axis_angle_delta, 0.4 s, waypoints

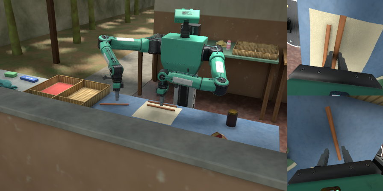R 574 -319 67, 0 0 -100, -93 -38 0, 40. L 515 -1 62, 0 1 -100, 100 0 0, 16. Base. Camera 2157 549 903, -84 -35 -41, -40 92 2

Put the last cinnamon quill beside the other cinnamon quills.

right position: 0.9 -2.3 -4.4; rotation: 0.04 0.02 1.00 2.5
left position: -0.1 -2.2 -3.7; rotation: -1.00 -0.05 -0.01 1.2; gripper: 1.4
base: 0.0 -0.1 0.0
